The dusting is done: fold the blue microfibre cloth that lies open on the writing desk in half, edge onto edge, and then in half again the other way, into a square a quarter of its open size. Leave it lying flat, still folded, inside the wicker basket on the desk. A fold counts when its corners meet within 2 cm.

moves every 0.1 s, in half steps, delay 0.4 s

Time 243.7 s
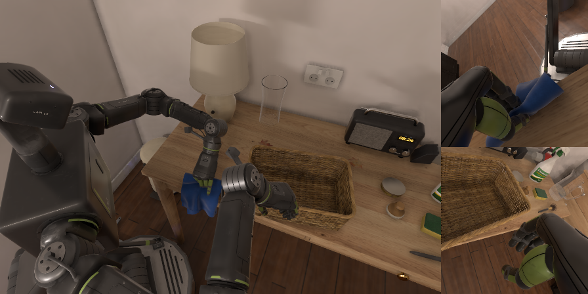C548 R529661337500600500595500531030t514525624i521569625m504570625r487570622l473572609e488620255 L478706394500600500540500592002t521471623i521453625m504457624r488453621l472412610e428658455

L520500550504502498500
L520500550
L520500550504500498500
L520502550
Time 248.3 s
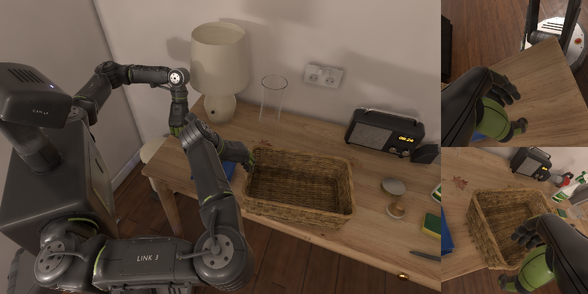C548 R502662378502600501591498541058t515510624i521583625m504584626r487583622l472586609e497615293 L450687445504598520515479597031t515476624i521431626m504431625r487430621l473429609e383640475

R476548579501496497500 L485496505498496501500
R487556574 L488498503
R495562568502498499500 L490498502500498500500
R502562560 L493498499
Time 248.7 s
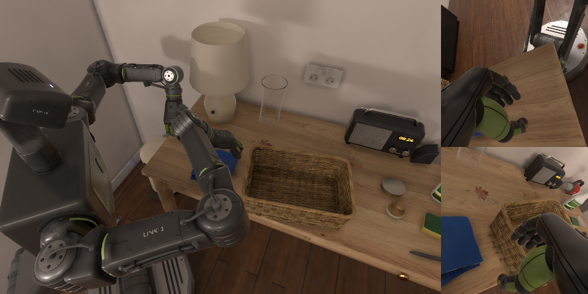C548 R495669397502600501590498543058t515510624i521583625m504584626r487583622l472586609e495618312 L445687447502598518509482598031t515476624i521431626m504431625r487430621l473429609e377639475

R505558550502498499500e483546547 L495498498
R507546536e490558531
R505532522e493550518 L497498499500498500500
R504514509e494528511 L499498498
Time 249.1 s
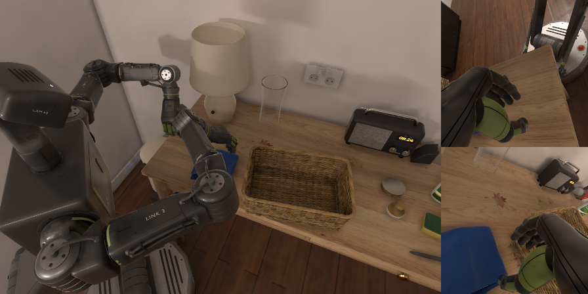C548 R493683412503600501589497545058t515510624i521583625m504584626r487583622l472586609e491625327 L443687448501598517508483598031t515476624i521431626m504431625r487430621l473429609e375639475

hold
hold
hold
hold
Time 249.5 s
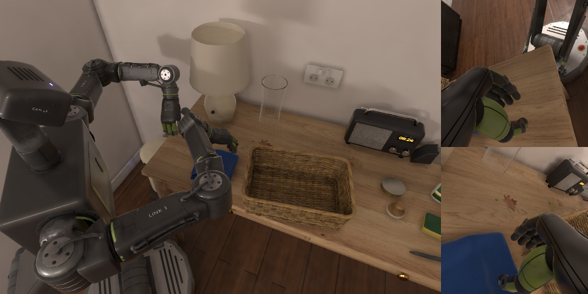C548 R494691418503600501589497545058t515510624i521583625m504584626r487583622l472586609e489635332 L443687448501599517507483598031t515476624i521431626m504431625r487430621l473429609e374639475

hold
R500498496 L498498496
L500498496
hold
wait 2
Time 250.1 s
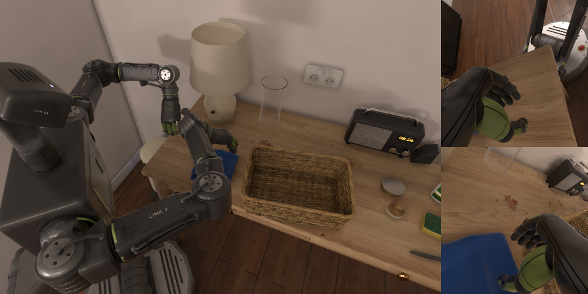C548 R494690418503600501589497545058t515510624i521583625m504584626r487583622l472586609e490635332 L443687448501598517507483598031t515476624i521431626m504431625r487430621l473429609e374639475

R511498506501498502500t500505500i500495500m500495500r500495500l500494500e497516508
R526500515499498503500e493528510 Le498496501
R538506521495500504500t500505500i500495500m500495500r500495500l500495500e486524524
R546510526495500504500t500504500i500496500m500495500r500496500l500497500
